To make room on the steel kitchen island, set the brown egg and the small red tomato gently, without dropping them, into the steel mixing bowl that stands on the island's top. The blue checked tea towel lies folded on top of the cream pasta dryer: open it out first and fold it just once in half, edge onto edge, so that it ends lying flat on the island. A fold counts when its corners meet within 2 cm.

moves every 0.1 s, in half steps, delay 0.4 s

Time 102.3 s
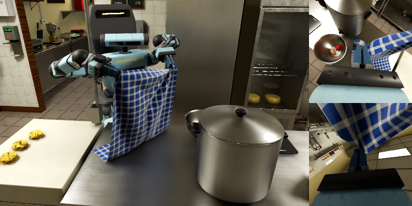C524 R463568479590526464542478588002e361587570 L523578544533557425409500459003e534565675

R533554461504514488500 L539558463495502497500
R531550464504514488500 L535554466496500496500
R530548466502512487500 L532552467496502496500
R527546469503510490500 L532548471
R515530479503508495500 L520532483498500499500
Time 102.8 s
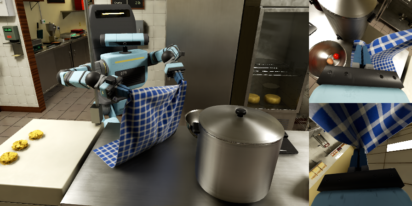C524 R475585467587515453549468581002e372597566 L535595532532552421408499462003e534580668

R504508493
hold
hold
hold
hold
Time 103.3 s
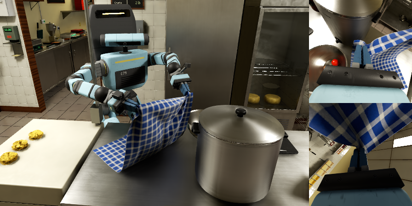C524 R482596459584509446553463576002e384606564 L542607525532549419407499463003e529592662

hold
hold
hold
hold
hold
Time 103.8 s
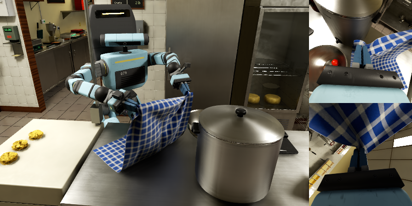C524 R482596459584509446553463576002e384605564 L542606525533549419407500462003e529592662

L502500501
hold
hold
hold
hold
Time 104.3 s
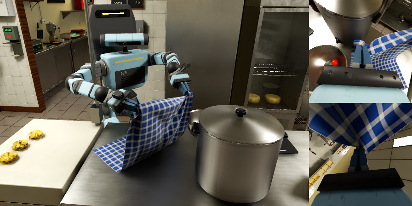C524 R482596459584509446553463576002e384605564 L542606525533549419407500462003e529592662

hold
hold
hold
hold
hold
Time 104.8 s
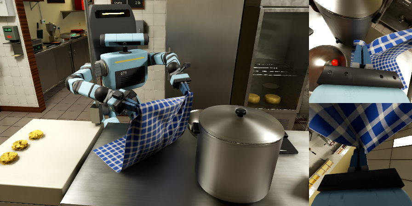C524 R482596459584509446553463576002e384605564 L542606525533549419407500462003e528592662

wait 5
R496484498496502498500 L503482499496500498500
R496472498495502497500 L504464497495500497500
R496466498496504496500 L504456497494500495500
R496464498494504495500 L504456497493500496500
R498466499493504496500 L504458497493500496500
R498470499495504497500 L505462498495500497500
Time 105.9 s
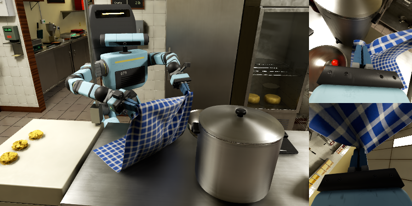C524 R482595459583508445553463576002e384605564 L542605525533548418407499462003e528591662

R498480499 L503476499496500498500
hold
hold
hold
hold
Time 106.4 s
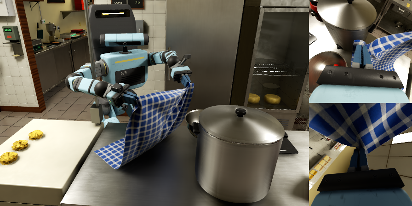C524 R481587459582503443554466577002e384603564 L543593524534542416407500463003e525588662

R499496502
hold
hold
hold
hold
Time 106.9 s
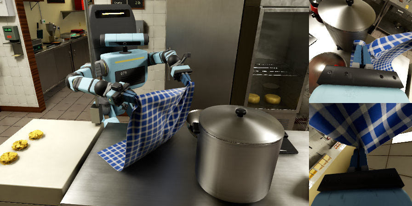C524 R481586459582502443555466577002e384603564 L543592524534541415407499463003e525588662

hold
hold
R495534502499498511500 L503532499504498500500
R491570504497494523500 L504566496510498503500
R489586504499492529500 L503582490512496504500
R489584504499492529500 L502582492512496504500
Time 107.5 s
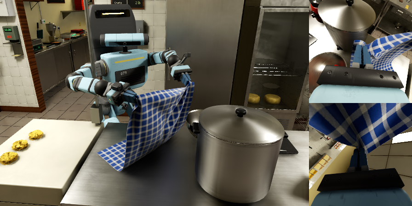C524 R481586459582502443555466577002e384603564 L543592524534541415407499463003e525588662

R488574510495492531500 L498574499512496504500
R486566515493490532500 L497564505511496505500
R482560518489486530500 L490556511511496505500
R480556521487482531500 L487550513513496506500
R478546525483480534500 L482544518513496506500
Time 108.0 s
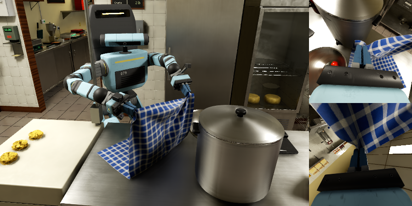C524 R479603460583517447556478580002e381605564 L543609522535548419408500461003e521596659

R475538528480478535500 L478536525513494506500
R473534531478474534500 L477530529513494506500
R472532533477474533500 L475530528514494507500
R471534530477474533500 L473530527514494507500
R471534530478474534500 L473530527513496506500e513488504
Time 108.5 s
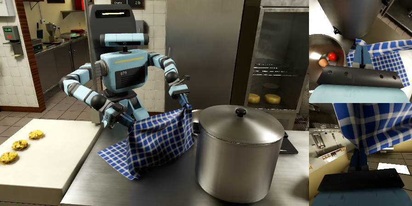C524 R474619465582536455547504588002e375607564 L540624525535558426410499457002e524600659

R473532531478474534500 L477530529513496506500
R471532530478474534500 L477528529514494507500
R470534529478474534500 L475528528514494507500
R469534527478474531500e475488505 L476530526513494506500
R473532527478472529500 L478530527511494505500
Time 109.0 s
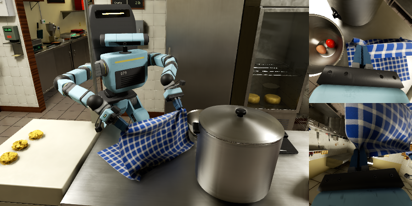C524 R467628474577554465518534592002e366606566 L533632533535569436412500452002e530598662

R473532527480468530500 L479530528510494507500
R474532525481466529500 L480530526510494507500
R474532525483464525500 L481530524511496505500
R473532522484464523500 L481530524511496505500
R475532523484462523500 L481530524509496504500
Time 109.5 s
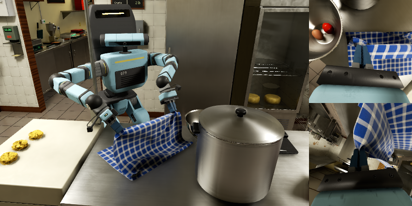C524 R459637482566569471482553583002e359604567 L526641540533577446415500448002e532597663

R477532524484462523500 L483528525509496504500
R476532521484462523500 L483530525508496506500
R476534521486462524500 L482530522508494506500
R475534523486462524500 L482530522509494504500
R475532523483462525500 L481530524509496504500
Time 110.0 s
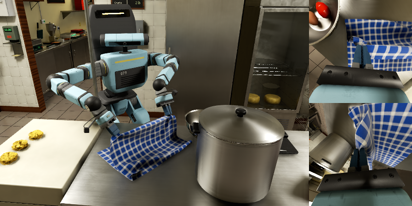C524 R453646490557579480443556560002e354605568 L520649547530584454417500444003e534598663

R476530521484462523500 L481530524509496504500
R476530521486462524500 L481530524509496504500
R476534521486462524500e495494502 L479530523508496506500
R476534521487460522500 L481530524508494506500
R476532521490460524500 L481532524509494504500
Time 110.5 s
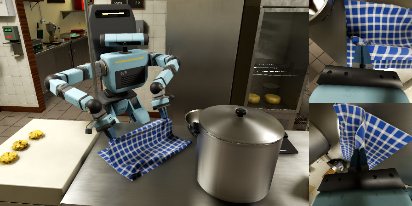C524 R447655497545588486415547525002e351607569 L514657553527588462419499441003e536600664

R476534521493460523500 L479532523509496504500
R479534521496462521500 L480530521506496505500
R487522513500476513500 L488518514
R497508505 L497506505502500501500
hold
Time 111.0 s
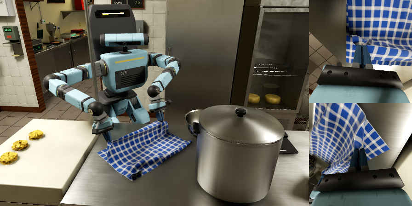C524 R440664503529595489405527485002e349606570 L509665560524592470422500437002e537604664

hold
R491516509500482509500 L490516511504498502500
R481534520502466519500 L483530521504496504500
R478540522503462521500 L479536523504496504500
R479536521503464521500 L482534522504496504500
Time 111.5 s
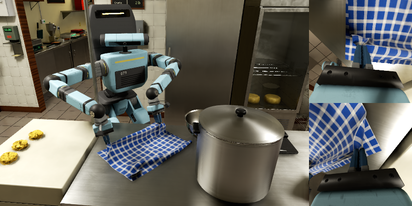C524 R437669506521597493407518468002e349607570 L506669563522594473423500436002e538605664

R480534521504468520500 L482532522505498503500
R481534520504474515500 L484530519505498503500
R486532515502484510500e503500499 L486528515
R489526513500492504500 L487522512502498501500
R494514508 L494512508
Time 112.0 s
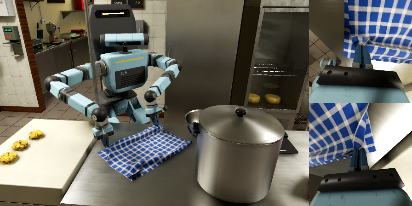C524 R433677511508600498417505444002e351609569 L502677568520595477425500434002e539608664

hold
hold
hold
hold
R509468491497518487500 L507472490495504497500
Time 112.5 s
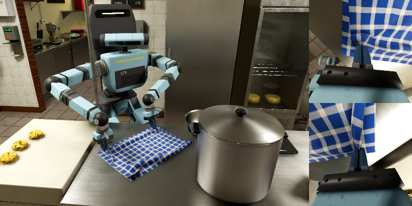C524 R430684515500600500426500433002e351609569 L499683572519596480426500433002e539611664

R518438482495538475500 L516444481490506493500
R520424479495546470500 L520430479489506490500
R521428479495546470500 L518432478489508490500
R521432477496544471500 L522436475488508492500
R522434475498544472500 L522440475487506491500
R522438473503546472500e494488504 L521444477487506489500
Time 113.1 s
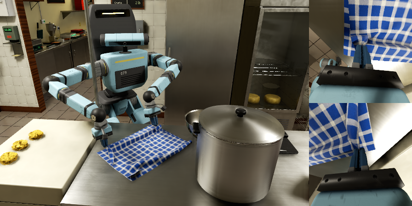C524 R432675512511599496415508448002e348608570 L501675569521594475424500435002e539607664

R524440474506546470500e499486502 L523446476487506489500e497466505
R525444472510544471500 L524450474488506492500
R526448471513542471500 L525452472488506492500
R527452469513542471500 L527454473487508491500
R525452468514542471500 L527454473487506491500
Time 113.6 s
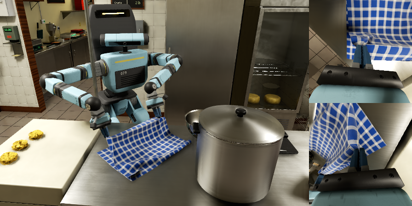C524 R438657505534593486406533488002e343606572 L506658562527589463419500441002e540598666

R526452466515542470500 L527456473487506491500
R526452466513544469500 L528456471487506491500
R526452466515544470500 L530454472487506491500
R526450466515542470500 L530454472485506490500
R527452464516538468500 L530458471485508490500
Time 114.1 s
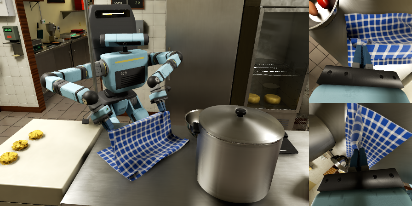C524 R446642497552583480422556529002e345604572 L513645555531581450416499446002e540592667

R530454463517536466500 L531458469485508490500
R533456461518536464500e523492494 L532458467484508492500
R534456459519534462500e525490495 L535460466484510492500
R534454459518532460500 L536460464484510492500
R535456457518530460500 L537460462482510491500
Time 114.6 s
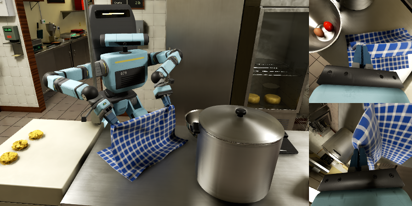C524 R454629488566569469460566563002e349603570 L520633546534570437412500452002e540588668

R537458458518528460500 L535460462481512493500
R538458456519528458500 L535462462481512493500
R540458455519528458500 L537466462481510493500
R540462455516526459500 L538470461479512492500
R540468451513524460500 L539478457479512492500
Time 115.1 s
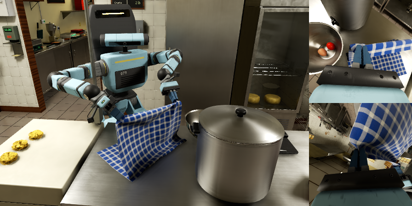C524 R463616477577549459506559581002e357602568 L529621536532557424408500461002e540588668

R542478452511522461500 L537486458481510493500
R540492455508516466500 L533500461483510494500
R533506461505512471500 L530514468484510496500
R527522469502510479500 L522530475487506498500
R518534478501508485500 L518540482492504498500
